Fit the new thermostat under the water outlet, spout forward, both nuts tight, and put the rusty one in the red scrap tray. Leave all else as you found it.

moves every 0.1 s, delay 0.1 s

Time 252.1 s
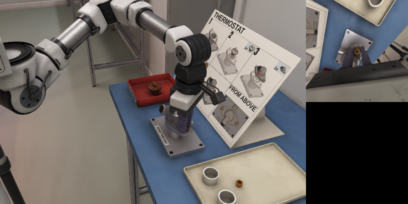C536 R522626388500600501449500414018e465563458

R500500500500500500494
hold
R500500500500500500495
hold
R500500500500500500495
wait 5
R500500500500508500500
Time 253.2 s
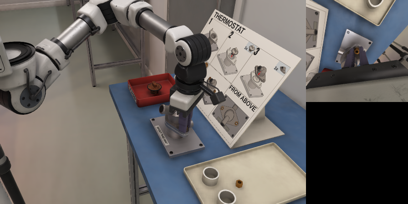C536 R522626388500600501449500414014e465563458

R500500500500523501500
R500500500500535501500
R500500500500540500500
R500500500499541500500
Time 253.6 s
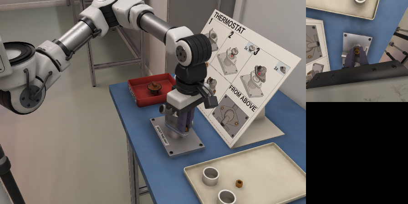C536 R522626388499600501422500437014e466566458

R500500500500541500500
R500500500500541500500
R500500500500541500500
R500500500500541500500
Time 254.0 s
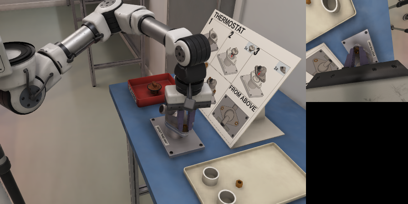C536 R522626388500600501400500493014e468572460

R500500500500540500500
R500500500500540501500
R500500500500541501500
R500500500500541500500
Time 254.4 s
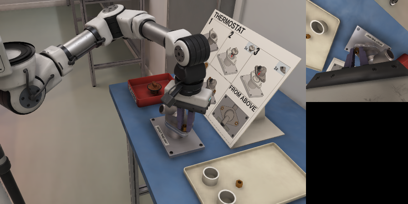C536 R522626388500600501417500556014e469578460

R500500500500541500500
R500500500500541500500
R500500500500541500500
R500500500500540500500
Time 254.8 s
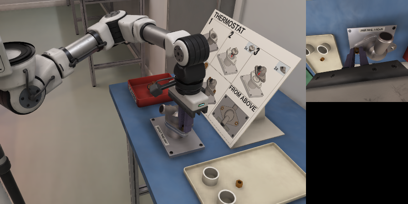C536 R522626388501600501457500590014e470581461

R500500500500540500500
R500500500500541500500
R500500500500541500500
R500500500500541500500
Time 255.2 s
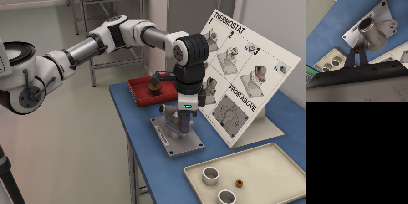C536 R522626388501600500515500599014e471585461

R500500500500533500500
R500500500500518500500
hold
hold
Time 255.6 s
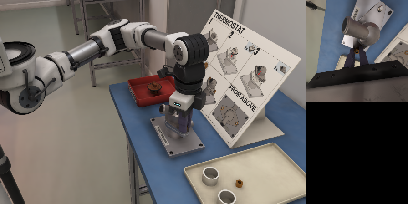C536 R522626388501600500551500586014e471588461

R500500500500500500514
R500500500500500500509
hold
hold
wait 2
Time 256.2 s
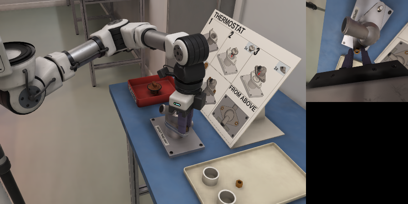C536 R522626388501600500551500586023e471588461

hold
R500500500500489500500
R500500500500465500500
R500500500500447500500
R500500500500440500500
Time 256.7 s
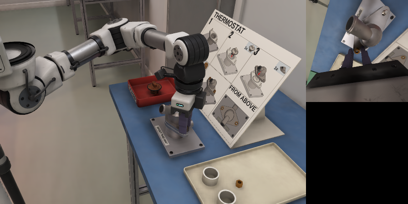C536 R522626388501600500531500595023e471587461

R500500500500439500500
R500500501500438500500
R499500501500438500500
R499499500500438500500
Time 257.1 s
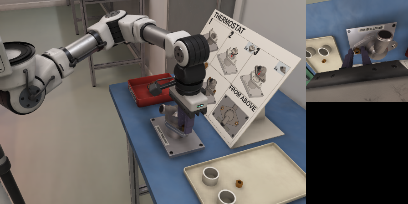C536 R522626388501600501446499584023e470580460

R500499500500439500500
R500500500500439500500
R500500500500439499500
R500500500500439499500
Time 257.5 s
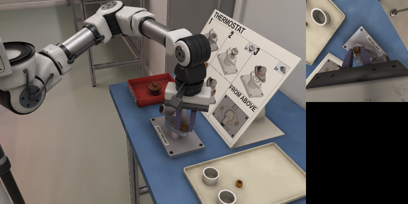C536 R522626388499600502400499499023e467571459

R500500500500438500500
R500500500500438500500
R500500500500450500500
R500500500500474500500
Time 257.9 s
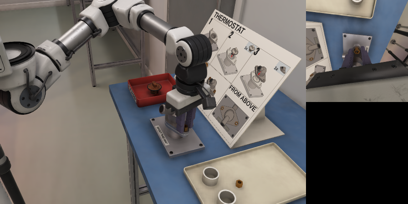C536 R522626388499600501431500428023e466565458

hold
hold
hold
R500499500500500500500
hold
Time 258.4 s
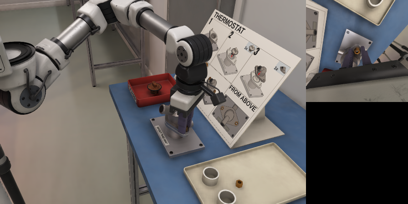C536 R522626388498600501449500414023e465563457

R500500500
hold
R500500500500500500494
R500500500
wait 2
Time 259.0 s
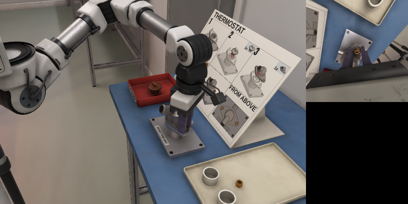C536 R522626388498600501449500414021e465563457

R500500500500500500494
hold
R500500500500500500495
hold
R500500500500500500495
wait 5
R500500500500508500500
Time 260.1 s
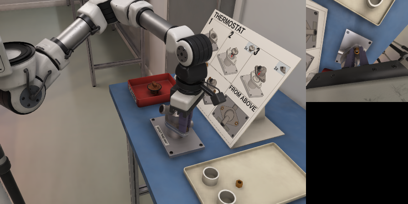C536 R522626388498600501449500414014e465563457

R500500500500523500500
R500500500500535500500
R500500500500540500500
R500500500500541500500
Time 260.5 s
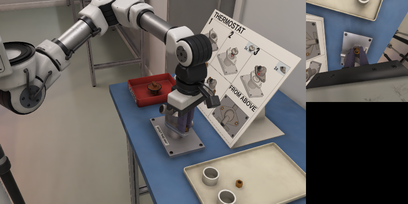C536 R522626388499600501422500438014e466567458

R500500500499541500500
R500500500499541500500
R500500500500541500500
R500500500500540500500
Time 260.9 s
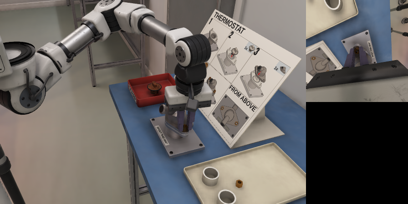C536 R522626388500600501400500493014e468573460

R500500500500540500500
R500500500500541500500
R500500500500541500500
R500500500500541500500
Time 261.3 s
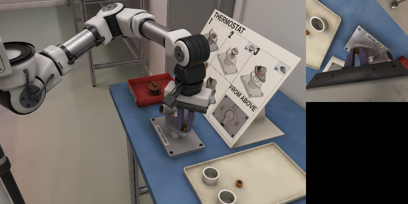C536 R522626388501600501410500544014e469576460

R500500500500541500500
R500500500500541500500
R500500500500540500500
R500500500500540500500
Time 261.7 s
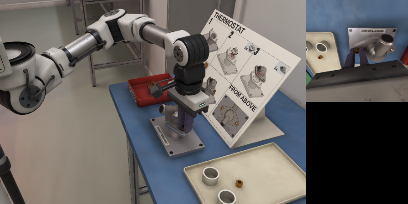C536 R522626388501600501457500590014e470582461

R500500500500541500500
R500500500500541500500
R500500500500541500500
R500500500500541500500
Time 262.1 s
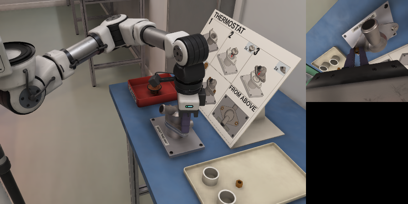C536 R522626388501600500515500599014e471586461

R500500500500533500500
R500500500500517500500
hold
hold
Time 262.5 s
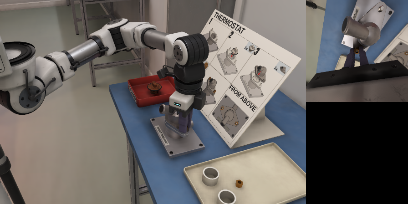C536 R522626388501600499551500586014e471588461

R500500500500500500515
R500500500500500500509
hold
hold
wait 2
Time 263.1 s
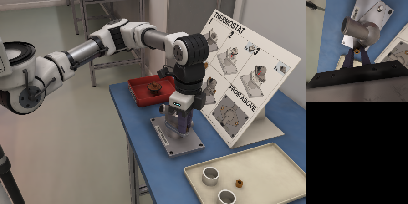C536 R522626388501600499551500586023e471588461

hold
Re498492500
R500500500501500501500e498486499
Re498486499
hold
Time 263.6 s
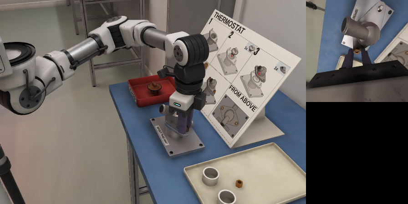C536 R522626388501600500551500586023e471585461

R500500501500500501500
hold
hold
R500500500500496500500
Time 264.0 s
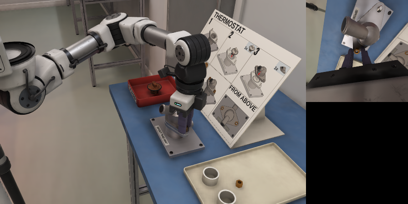C536 R522626388500600500551500586023e470583461

R500500500500475500500
R499500500500452500500
R499500499500441500500
R500500500500439500500
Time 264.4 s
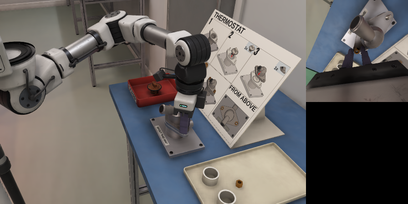C536 R522626388499600500518500598023e470581461

R501500500500439500500
R501499500500439500500
R500500500500439500500
R500500500500438500500
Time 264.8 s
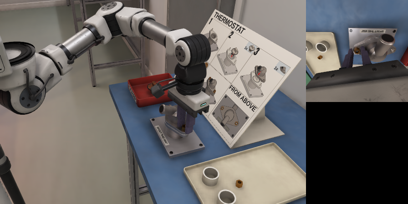C536 R522626388500600500427500568023e467572460

R499500500500438500500
R500499500500439500500
R500500500500439500500
R500500500500439500500
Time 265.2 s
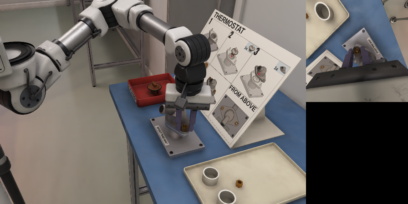C536 R522626388500600500401500485023e465564458

R500500500500439500500
R500499501500443500500
R500500501500463500500
R500500500500486500500
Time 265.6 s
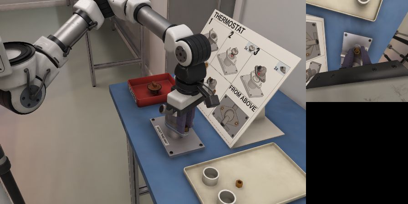C536 R522626388500600500445500417023e462556455

hold
hold
hold
R500500500500500500494
hold
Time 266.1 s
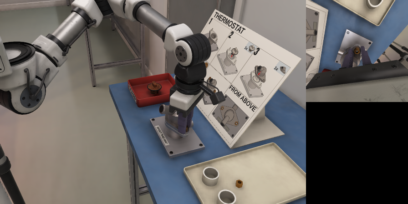C536 R522626388500600500449500414023e462555455

hold
hold
hold
R500500500500500500494
hold
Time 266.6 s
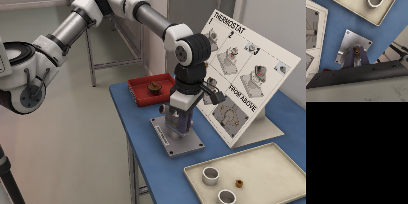C536 R522626388500600500449500414015e462555455

R500500500500500500495
hold
R500500500500500500495
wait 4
R500500500500509500500
R500500500500525500500
R500500500500536500500
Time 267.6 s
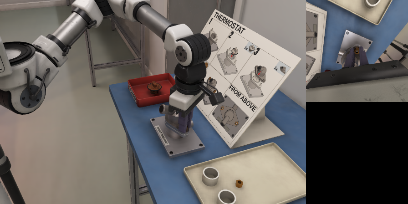C536 R522626388500600500441500419014e462556455

R500500500500540500500
R500500500500541500500
R500500500500541500500
R500500500500541500500
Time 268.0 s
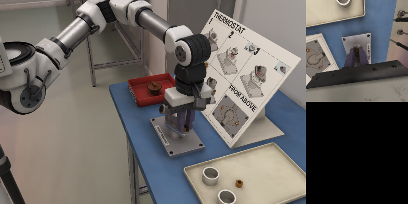C536 R522626388500600500404500473014e465564458

R500500500500541500500
R500500500500540500500
R500500500500540500500
R500500500500541500500
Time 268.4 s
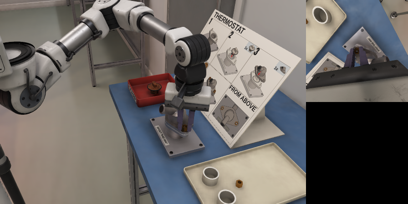C536 R522626388500600500403500524014e466568459

R500500500500541500500
R500500500500541500500
R500500500500541500500
R500500500500541501500
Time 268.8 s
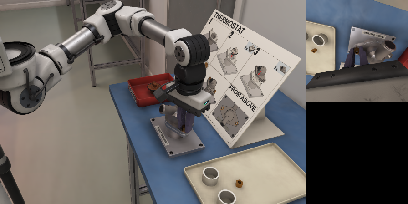C536 R522626388500600500434500575014e468574460

R500500500500540501500
R500500500500540500500
R500500500500541500500
R500500500500541500500
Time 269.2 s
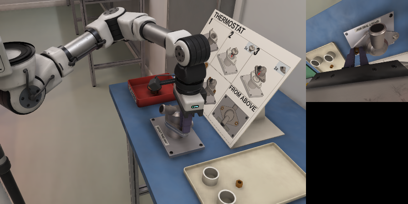C536 R522626388500600500486500599015e469579461

R500500500500541500500
R499500500500542500500
R499500500500533500500
R500500500500516500494
